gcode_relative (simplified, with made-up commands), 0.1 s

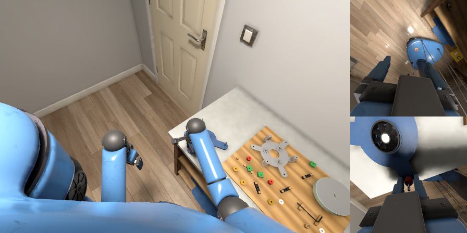R 446 48 29, 0 0 -100, -74 -67 0, 29. L 264 287 110, 0 0 -100, 0 -100 0, 94. Base. Camera 98 22 836, 53 17 -83, 31 -95 0

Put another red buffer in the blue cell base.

T1 G91 G1 X0.2 Y0.1 Z9.5
